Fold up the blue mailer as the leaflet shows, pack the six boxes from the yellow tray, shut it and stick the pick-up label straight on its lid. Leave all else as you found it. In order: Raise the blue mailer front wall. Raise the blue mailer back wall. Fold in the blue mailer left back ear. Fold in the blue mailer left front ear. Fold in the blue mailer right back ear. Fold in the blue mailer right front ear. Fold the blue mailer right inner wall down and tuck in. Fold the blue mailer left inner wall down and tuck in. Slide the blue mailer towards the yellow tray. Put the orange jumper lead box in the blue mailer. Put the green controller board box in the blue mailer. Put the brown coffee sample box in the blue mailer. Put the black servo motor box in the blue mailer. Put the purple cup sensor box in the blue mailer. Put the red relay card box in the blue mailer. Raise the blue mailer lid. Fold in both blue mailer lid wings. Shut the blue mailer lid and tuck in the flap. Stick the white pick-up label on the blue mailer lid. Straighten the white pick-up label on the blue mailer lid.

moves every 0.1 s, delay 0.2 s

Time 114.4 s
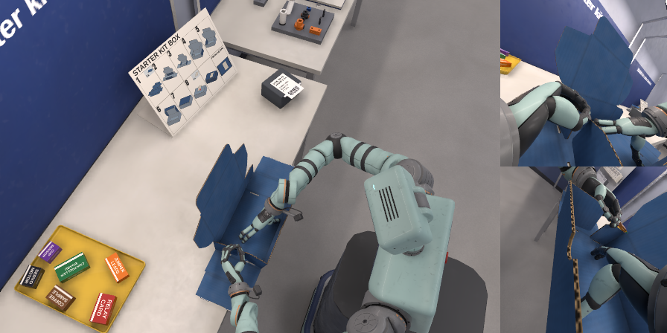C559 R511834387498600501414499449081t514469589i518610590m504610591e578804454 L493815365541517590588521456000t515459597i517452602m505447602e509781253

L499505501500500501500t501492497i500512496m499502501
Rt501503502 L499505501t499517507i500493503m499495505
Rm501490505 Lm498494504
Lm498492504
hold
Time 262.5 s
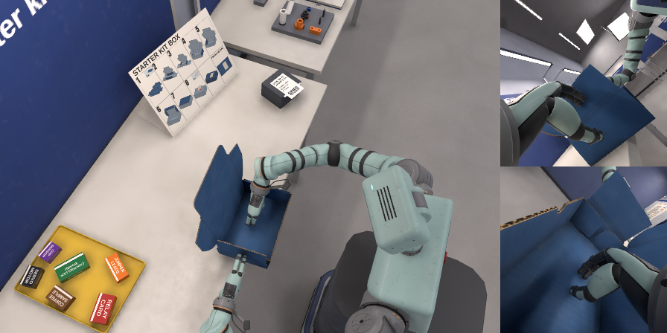C559 R506830398497600498454497411024t513521604i518558605m503558606e577810449 L494813349524558578483582445060t513497604i517425605m503424606e513779247

Li500500501
hold
L501499502
L501498505501500500500e496499505
L501498508501501500500
L501498510501502500500
L501498513501502500500
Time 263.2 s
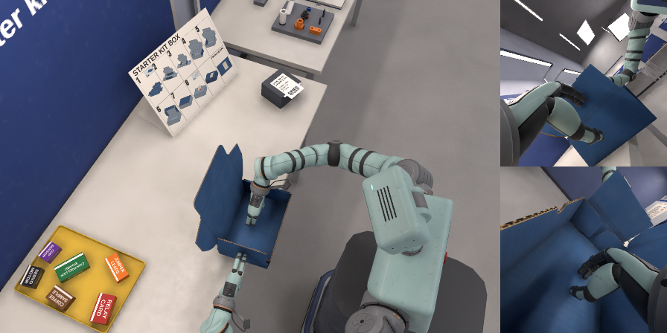C559 R506830398497600498454497411024t513521604i518558605m503558606e577810449 L494813350525557579483582446060t513497604i518425606m503424606e513779248

L501497514501502500500
L502497514i501498499
L504498515499500500500
L506499515497500501500m501499500
L506500514495500502500i500499500
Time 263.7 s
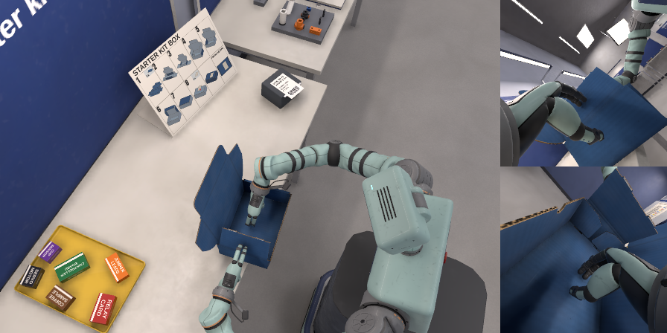C559 R506830398497600498454497411025t513521604i518558605m503558606e577810449 L494813357527555579482583448059t513497604i518426605m503426605e510781253

L504501511494500502500m501496500
L503500508492500502500i499501500
L503500507491500503500m500497500
L502500506491500503500
L502500505490500503500
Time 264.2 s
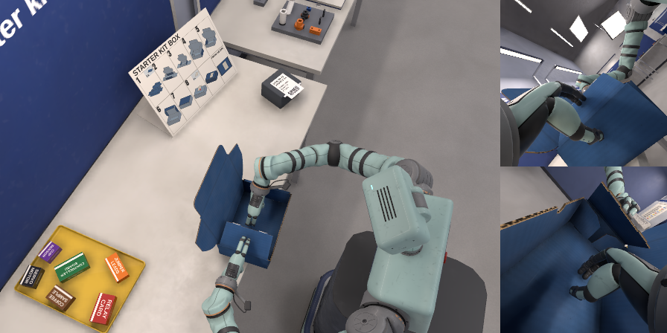C559 R506830398497600498454497411025t513521604i518558605m503558606e577810449 L496813362525564572479577439060t513497604i518424605m504424605e507779256

L502500505490500503500m499499501
L502501504491500503500
L501501504491500503500m499500501
L501501504491500503500m500501501
Rt501503501 L501501504491500503500
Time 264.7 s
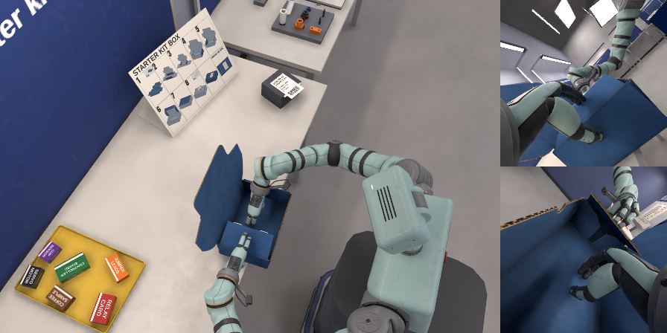C559 R506830398497600498454497411024t513521604i518558605m503558606e577810449 L497814364522576562475565428061t513497604i518425605m503422605e506771259

L501501503491500503500m500502500
L502501503491500503500m500502500
Rt501502500 L501501503490500503500
L501501502490500503500
L501501502491500503500
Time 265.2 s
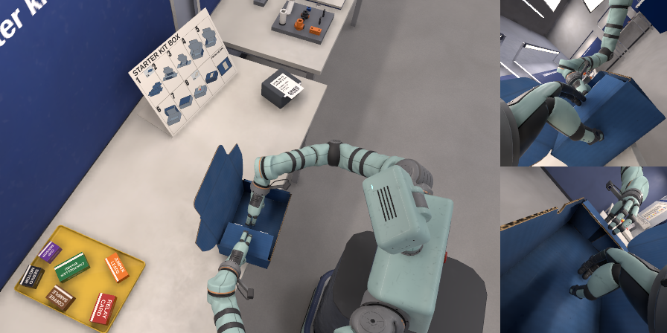C559 R506830398497600498454497411024t513522605i518558605m503558606e577810449 L497815365517587547472550418060t513497604i518425605m503424605e504763263

L501502503491500503500m500501500
L501502503491500503500
Rt501501499 L502502502491500503500m500501500
L502503502491500503500
L502503502491500502500
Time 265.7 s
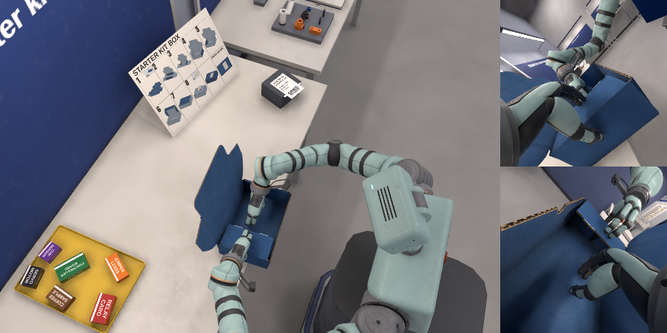C559 R506830398497600498454497411024t513522605i518558605m503558606e577810449 L497816366511594532469534411060t513497604i518425605m503424605e503754269

L502503502493501502500
L501502502495501502500
L501502501496500501500m501501501
hold
Rt501501501
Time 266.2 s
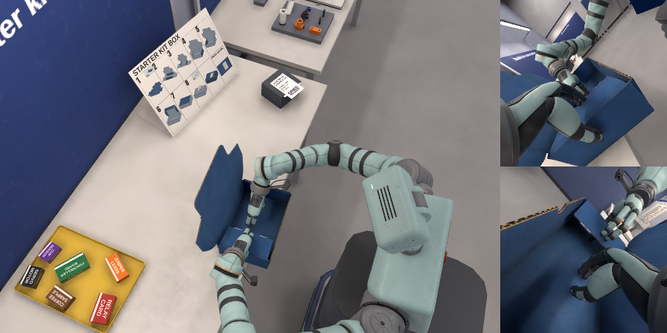C559 R506830398497600498454497411024t513521604i518558605m503558606e577810449 L498817366507598521468522408060t513497604i518425605m503424605e503747275

hold
hold
L501502500499500500500t500493500i500507500m500501500
L500503500498500500500t500488500i500513500m500501500
Rt501500500 L500503499497500500500t500496500i500503500
L499504498497500501500t500494500i500503500m500503500
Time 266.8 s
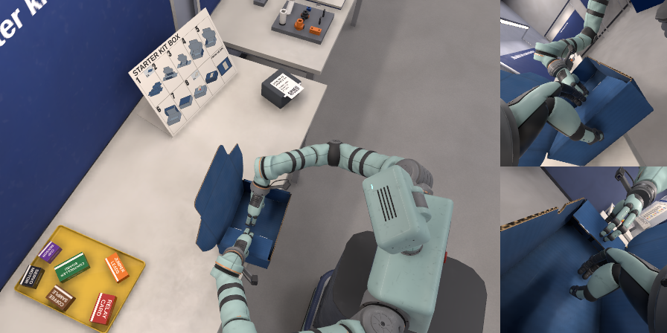C559 R506830398497600498454497411024t513521605i518558605m503558606e577810449 L498818366507598519468521407059t513496604i517425605m504424605e503746275

L499505497496501501500t500495500
L499505497496501501500i500505500
L499505498497500501500t500495500i500507500m500505500
L500504498497500501500t500495500i500507500m500505500
L500503497496500501500t500494500i500506500
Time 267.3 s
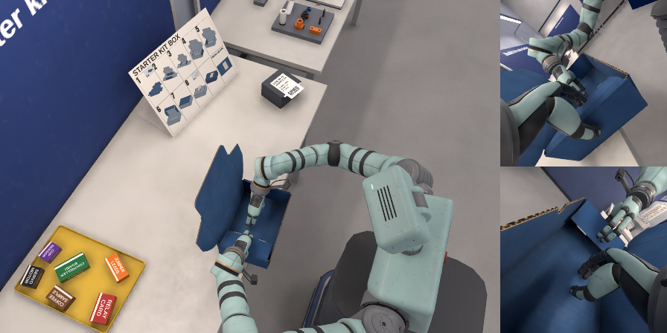C559 R506830398497600498454497411024t513521604i518558605m503558606e577810449 L497820365505599514467515407051t513491604i518428605m504426605e503744278

L500503498497500501500t500494500i500506500m500503500
Rt501500501 L500502499498500501500i500507500m500503500
L500501498t500495500m500504500
L500500498499500500500i499507499
L500500499t500495499m500504499
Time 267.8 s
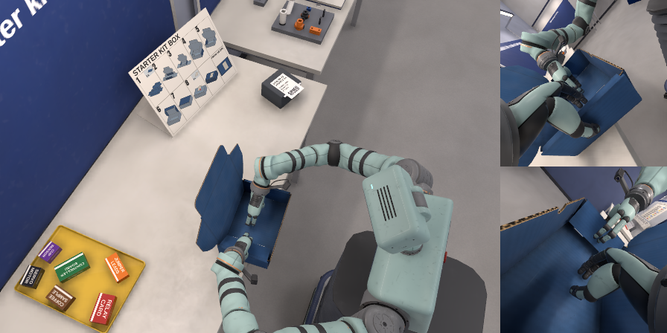C559 R506830398497600498454497411024t513522604i518558605m503558606e577810449 L497822364503600509467509406042t513486605i518432605m504431605e503742280

Rt501499500 Li500507499
Lt501495499m500503499
Lt501494499i500507500m500503500
Lt501493499i500508499
L501499500t501492499m500503500
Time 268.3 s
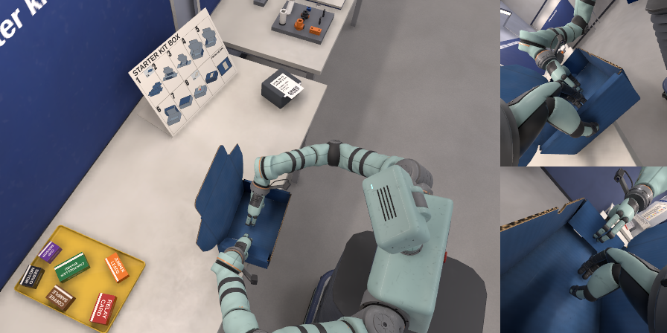C559 R506830398497600498454497411024t513521605i518558605m503558606e577810449 L497822363503600508467508406037t513484604i518435605m504434605e503742280

Lt501490499i500509499m500503500
Rt501499501 Lt501489498m500503499
Lt501489498m500503499
Lt501492499i499505499m500502500
Lt501494499i499503499
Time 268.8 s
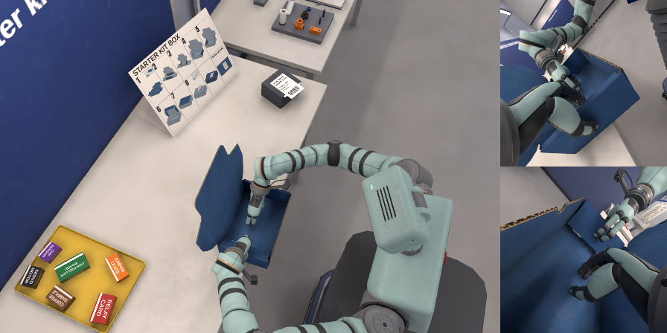C559 R506830398497600498454497411025t513521604i518558605m503558606e577810449 L497822363503600508467508406031t513482604i518440605m504438605e503742280

Lt500496500i500502500m500499501
hold
L501500500t501491498i500505499m500501499
L502502500t501488497i500507498m500502499
L502503499499500500500t502487497i500509498m500504499
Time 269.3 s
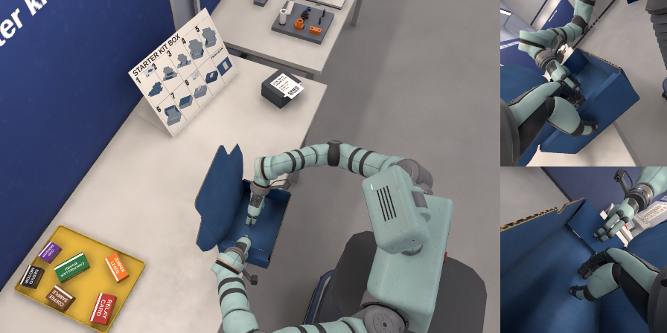C559 R506830398497600498454497411024t513521605i518558605m503558606e577810449 L497822363503600508467508406031t513482604i518439605m504438605e503742280

L503504499m500503500
Rt501500500 L504504499499500500500
L505505498
L505505498499500500500i500504499
Rt501500500 L504505498t503490498i500504499m500501500
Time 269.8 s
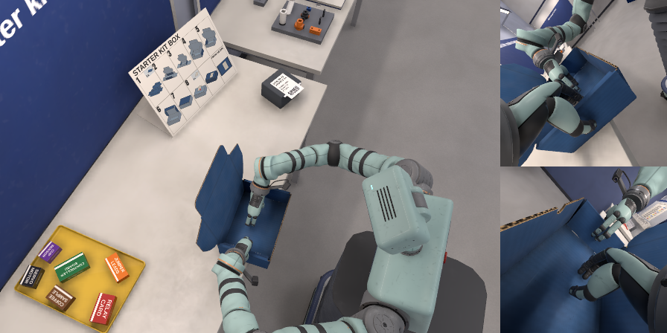C559 R506830398497600498454497411025t513521605i518558605m503558606e577810449 L497823362503600507468507406023t512478603i518444604m504442604e503741280

L504505498499500501500
L504505498498500501500m500501500
L505506498t503492499i500505499m500501500
L505507498i500506499
L504507497499501500500
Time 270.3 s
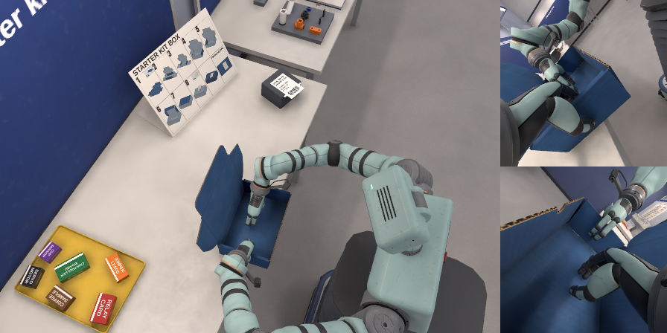C559 R506830398497600498454497411024t513521604i518558605m503558606e577810449 L498825361502600505468505406019t512476603i518445604m504443604e503741281

Rt500499500 L504506497498501500500
L504506497
L503507497
hold
Rt500498501
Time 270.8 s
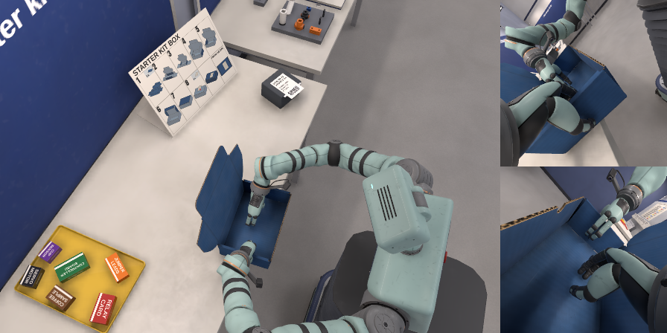C559 R506830398497600498454497411023t513522604i518558605m503558606e577810449 L500827361501600503467504406020t512476604i518443605m504442604e503741281

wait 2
Rt499498501 L502504497t504492498m500502500
L502503497
Rt499497501 L502502497
L502501497
L502501497
L502501498
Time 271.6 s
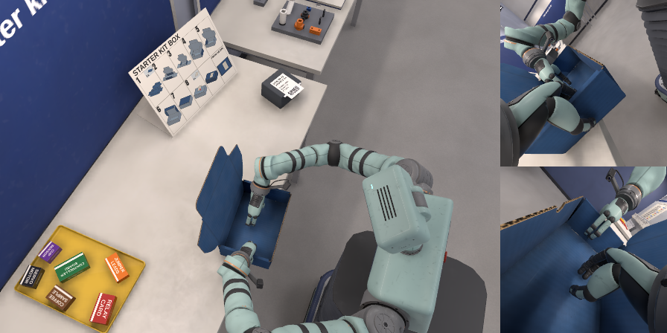C559 R506830398497600498454497411023t514522604i518558605m503558606e577810449 L500827360502600503467504406020t513475604i518443605m504442605e504741281

Rt498496501
Rt497496501
hold
Rt497495501 L501501498
R501503501t498499501i500498500m500496500
R501498501t498503500i500496500m500494499
R500492500499500500500t499503500i500496500
R499483498498500501500t499504500i500496500m500494500
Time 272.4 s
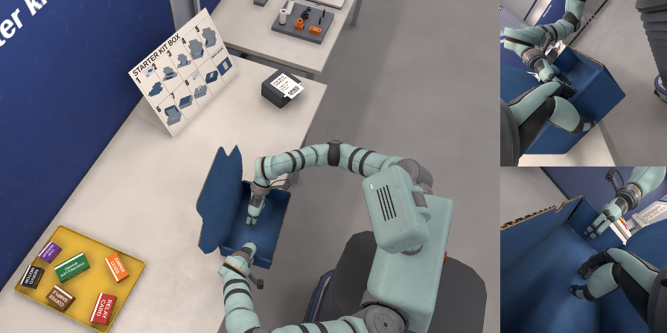C559 R507830398497600498454497411021t514523604i518557605m503556606e577810449 L500827360502600503467504406020t513475604i518443605m504442605e504740281

R499478495498500501500t500504500i500495500m500495500
R496478490496499502500t500504500m500495500 Lt502493498i499509498m500503498
R492481486494498503500t500504500i500495500m500495500e490500489
R490483486493498503500t500504500i500495500m500495500
R490483486492499504500t500504500i500495500m500495500
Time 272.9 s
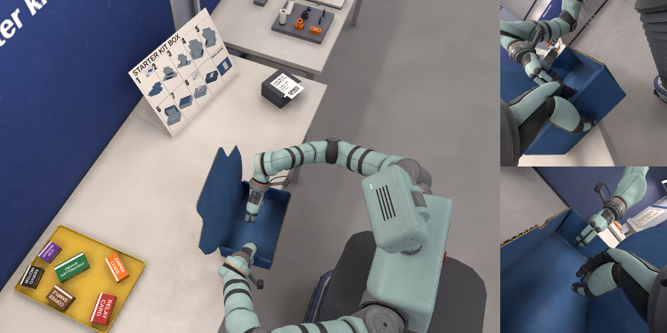C559 R504821395495600493455491411009t513528604i518550605m503548605e574806450 L501827360502600503467504406020t514475604i518443605m504443604e504740280

R491483485492499504500t500505500i500495500m500496500
R490483485492498504500t500505500i500495500
R490484484492498504500t500505500
R491486483493499504500t500505498i500496498m500498499
R491489480492500503500t502515494i499489495m501495497 Lt501492498i500507498m500501500
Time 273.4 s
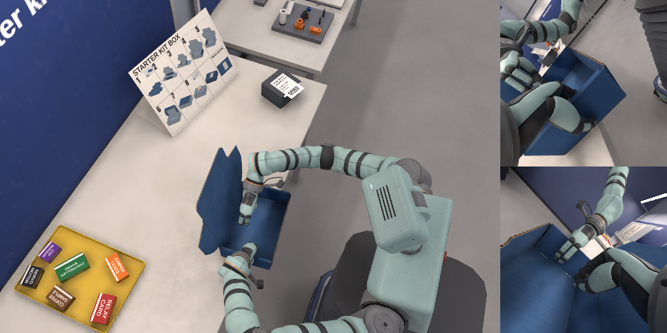C559 R498812387489597478459475412000t513534605i518544606m503542605e569806444 L501827360502600503467503406020t514476604i517444605m504443604e504740280

R491493477492500503500t503523489i498483492m501492496
R492496476493500504500t505532481i497477488m501489494
R492497477493500504500
R493499480493500503500
R494502483495500502500t505523487i498484491m500492495
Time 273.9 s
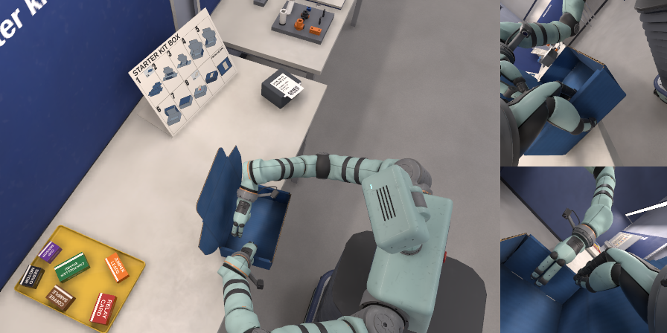C559 R492808374483592464462460416000t511540603i518540605m504540604e565809436 L501827359502600503467503406020t514476604i518444605m504443604e504740281

R497503487t503512495i498492496m500496498
R499503491499500501500t505523487i498484491m500492495
R500502496t506528482i498480488m499490494 Lt500492498
Rt507525485i500483490m501491494
Rt506524486i499484491
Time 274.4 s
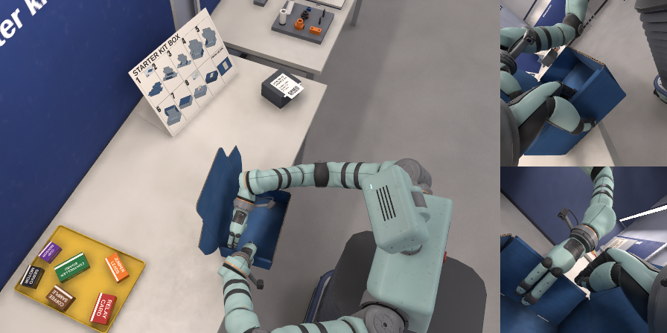C559 R489810367480589458464454419000t510540603i516539604m503541605e563812429 L501827359502600503467504406020t514476604i518444605m504443604e504740281

Rt506525485i498484490
Rt506524486i498485491
Rt506524485i498484491
Rt506524485
Rt506523486
Rt505519490i498487493m502493496
Rt504511495i499493496m502496498
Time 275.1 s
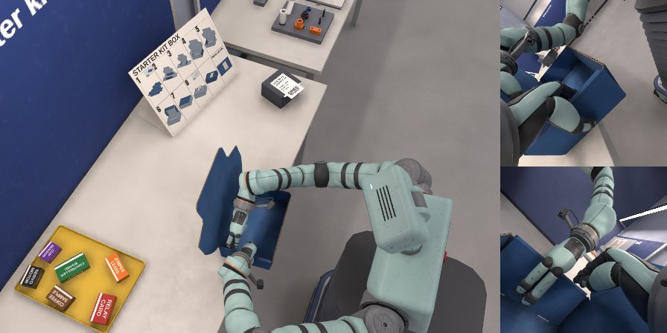C559 R489810367480589458464454419000t510542602i517537604m502540604e563812429 L501827359502600503467504406020t513476604i518444605m504443604e504740280

Rt504510496i499494497
Rt505517491i498489494m502494497
Rt506526484i498483490m502490494
Rt506525485
Rt506523486i498484491
Rt506522487i498485492m502491495
Rt506521488i498486492
Rt505514493i499490495m502493497
Rt503505498i499496498m502497499 Lt499493498m500502499
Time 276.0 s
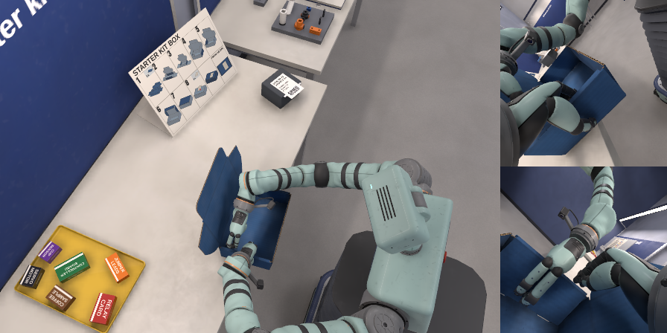C559 R489810367480589458464454419000t511543602i517537604m502541605e563812429 L501827359502600503467504406020t513476604i518444605m504443604e504740280

Rt504513494i499491496m502494497
Rt505516492i499489494m501492496
Rt505518491i499488494
Rt504512494i499492496m502494497
Rt504511495
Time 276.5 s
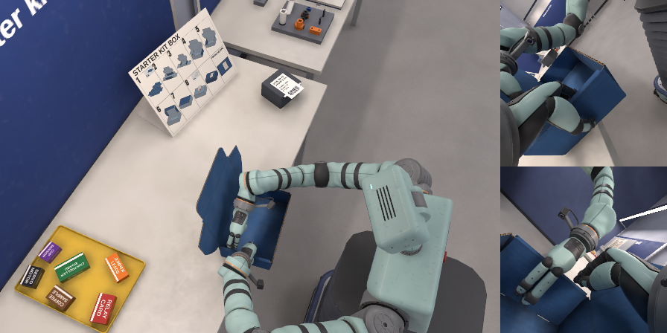C559 R489810367480589458464454419000t510542602i517538604m502541605e563812429 L501827359502600503467504406020t513476604i518444605m504443604e504740281

Rt502497502i499502501m502499500
Rt501503499i497500500m500497499
Rt501501500i497501500m500498499
Rt501495502i499502501m500500499
Rt502498501i499500500m500499499
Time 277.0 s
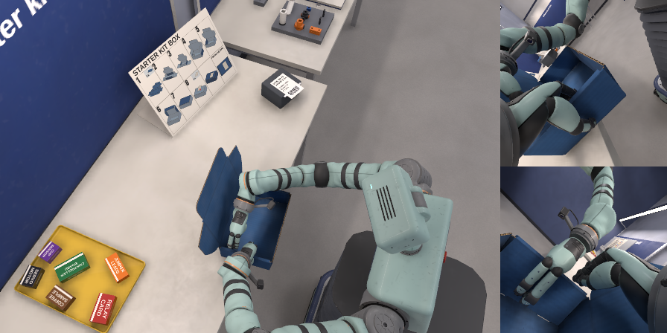C559 R489810367480589458464454419000t512542603i519539605m504542606e563812429 L501827359502600503467504406020t513476604i518444605m504443604e504740281

Rt502502499i500498499m500498499
Rt503506497i499495498m500496498
Rt503507497i499494497m501495498
Rt504515493i498489495m501493496
Rt504515492i499489494m501492496
Rt504516492i498489495
Rt502498501i499501500m500499499
Rt504514493i499490495m501493496
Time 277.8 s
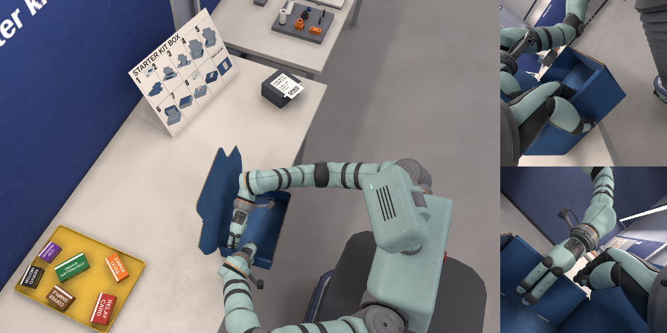C559 R489810367480589458464454419000t511543602i518538604m503542605e563812429 L501827359502600503467504406020t513476604i518444605m504443604e504740281

Rt502498501i499501500m500499499
Rt503507497i499495498m501496498
Rt505516492i499488494m501492496
Rt505518490i499487493m501491495
Rt504513493i499490495m500493496
Rt504515492i498490495m500492496
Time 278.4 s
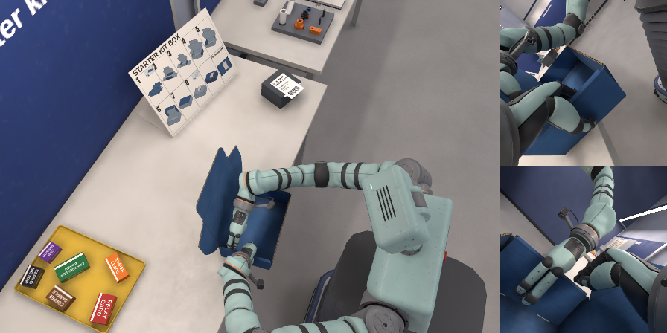C559 R489810367480589458464454419000t511542602i517539604m504543605e563812429 L501827359502600503467504406020t513476604i518444605m504443604e504740281

Rt505520488i498486492m501490495
Rm502491495
Rt505518491i498488494
Rt505525485i498484491m500488494
hold
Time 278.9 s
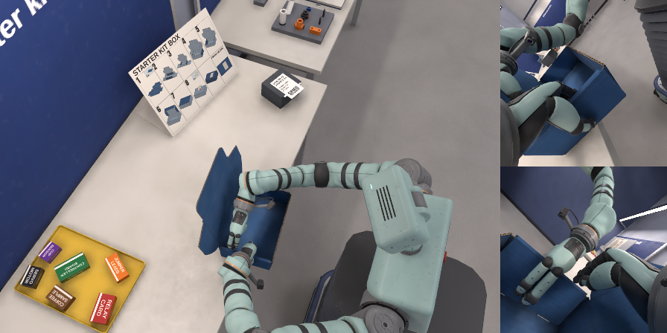C559 R489810367480589458464454419000t512543602i518537603m504542605e563812429 L501827359502600503467504406020t513476604i518444605m504443604e504740281

Rt502503499i499498499m499497499
Rt502498501i500501500m500498499
hold
Rt504510496i499493497m501494497
Rt504515492i499490495m501492496
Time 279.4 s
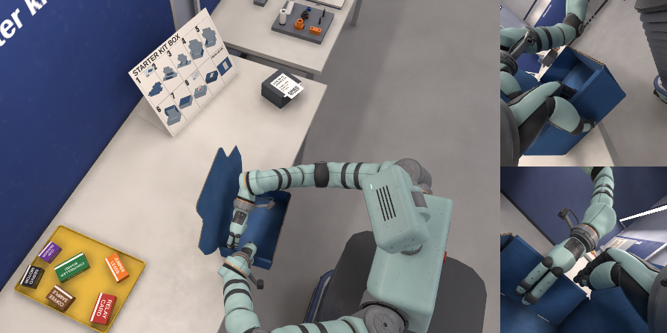C559 R489810367480589458464454419000t511543602i517538604m503542606e563812429 L501827359502600503467504406020t513476604i518444605m504443604e504740281

Rt504513493m501493496
Rt503506498i500495498m501495498
Rt505512494i500491496m502493496
Rt505514493i500490495
Rt503502499i500498499m501497498
Rt503506498i500495498m501496498
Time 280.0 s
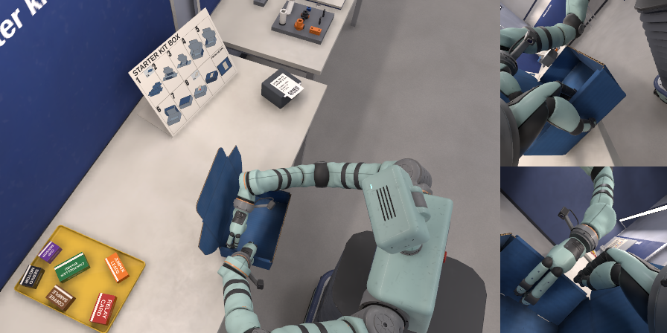C559 R489810367480589458464454419000t511543602i517538604m502542605e563812429 L501827359502600503467504406020t513476604i518444605m504443604e504740281

Rt505515492i499489494m502492496
Rt504516492
Rt502498501i499501500m501498499
Rt504519489i498488493m500490494
Ri498487493m500490495
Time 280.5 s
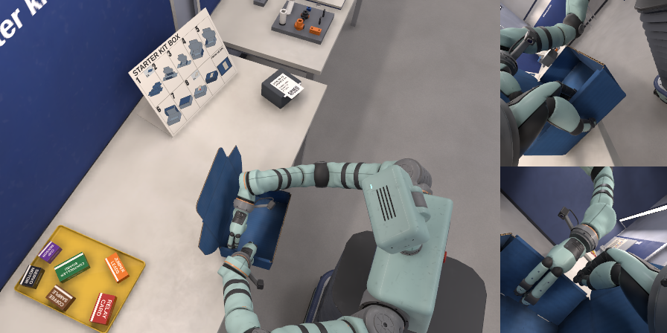C559 R489810367480589458464454419000t512543602i518538604m504543605e563812429 L501827359502600503467504406020t513476604i518444605m504443604e504740281

hold
Rt505521487i498486492m500489494
Rt505524485i498485491
Rt505523486i498486492
Ri498486492
hold
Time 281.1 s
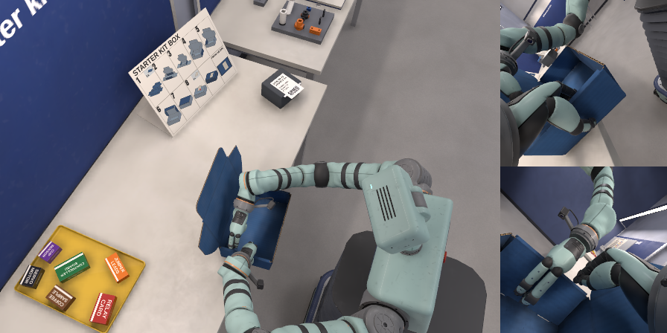C559 R489810367480589458464454419000t511543602i517536603m505543606e563812429 L501827359502600503467504406020t513476604i518444605m504443604e504740281

hold
Rt505522487i498487492
hold
Ri498487493
Rt505523486i498487492
hold
Rt504518490i498489494m499491495
Rt505522487i498487493m499489494
Ri498488493
Rt504517491i498490495m501491496
Rt502507497i499497499m499494498
hold
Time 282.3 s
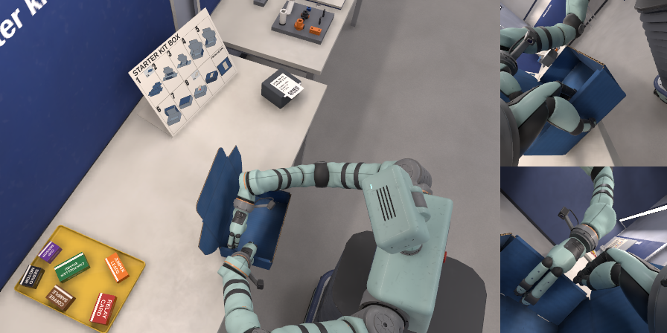C559 R489810367480589458464454419000t512543602i518536603m505543605e563812429 L501827359502600503467504406020t513476604i518444605m504443604e504740281

Rt502503499i499499499m499496498
Rm499496498
Rt504511495i499493497m500493497
Rt505520489i498488493m501490494
Rt505518490i499489494m501491495
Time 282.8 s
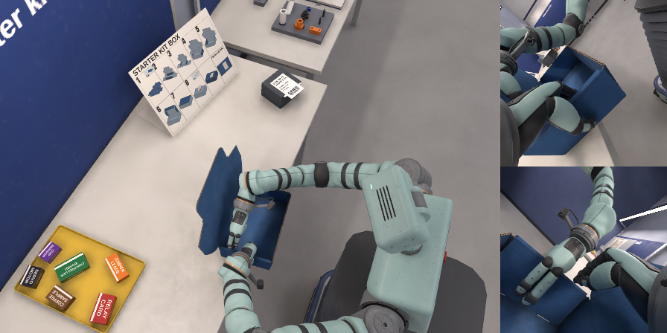C559 R489810367480589458464454419000t511542602i517537604m504543606e563812429 L501827359502600503467504406020t513476604i518444605m504443604e504740281

Rt504514493i499492496m500492496
Rt505523486i498487492m498488493
R501499498t505521488i498488493m500489494
R500500497
R500501497t506525485i498486492m499487493
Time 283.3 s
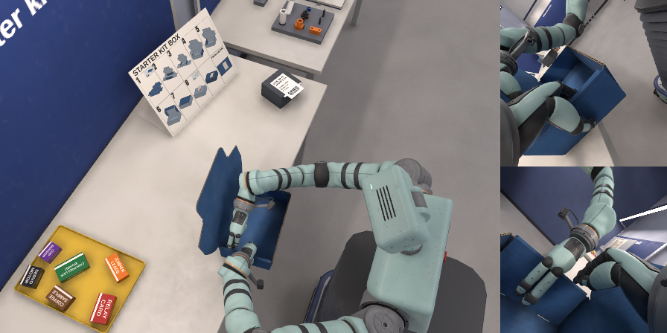C559 R489810367480589458464454419000t511543602i518536603m504543606e563812429 L501827359502600503467504406020t513476604i518444605m504443604e504740281

R501502498t506525484
R501502499t505522487i498488493m499487493
R501502499t502494502i500506502m501498499
Rt504506498i500497499m502495498
Rt504513493i499492496m502492496
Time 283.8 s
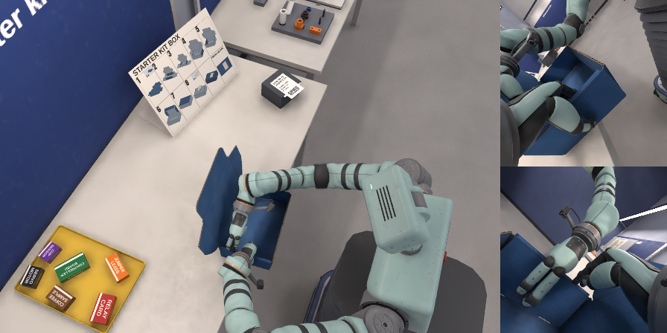C559 R489811365480589458464454419000t511545601i517535603m502542605e563812428 L501827359502600503467504406020t513476604i518444605m504443604e504740281

Rt505518489i498489494m502489494
Rt502493503i500504502m501499500
Rt502494502i500504501m501499499
Rt502496502i500503501m501498499
Rt504514492i498491495m501490494
Rt506522486i498485491m502487492 Lt500490498i500510498m500503500
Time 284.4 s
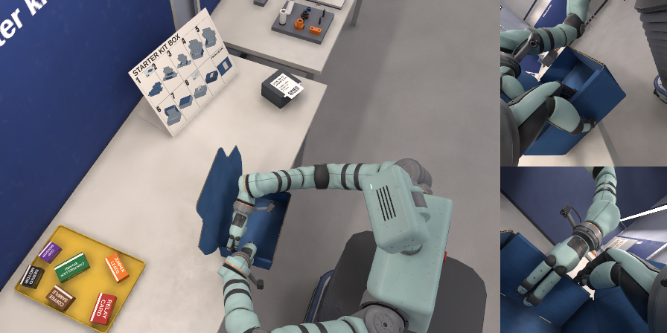C559 R489812365480589458464454419000t511546601i518536603m503543606e564813428 L501827359502600503467504406020t513476604i518444605m504443604e504740281

Rt505518489i498488493m502489494 L500500499t501480494i499516495m500506499
Rt505514492i498491495m502493496 L500500498t502474490i499520493m500508498
Rt505514491i499490494m502493496 Li499520492m500508497
Rt505516490i498488493m501491495 Lt503473489i500521492m500509497
Rt505515491i498489494m501492496
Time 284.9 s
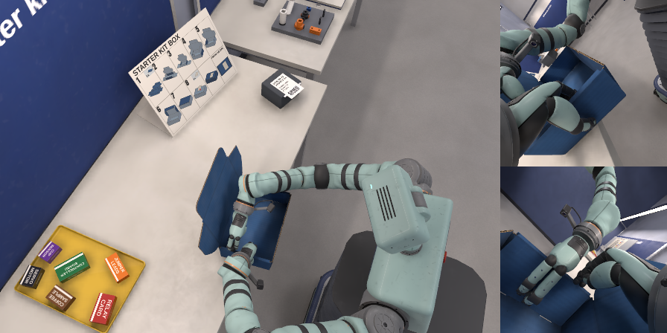C559 R489812365480589458464454419000t512549599i517534602m503540604e564813428 L501827359502600503467504406017t513474604i517445605m504444604e504740280

Rt504518488i498486492m500491495 Li500519493m501507498
Rt504516490i498487493 Lt503476489i499518492m501507498
Rt501498501i499499499m499499499 Lt502480491i499518492
Rt502491504i500504501m501501500
Rt502490504i500504501m501502501 Lt503478490m500506498
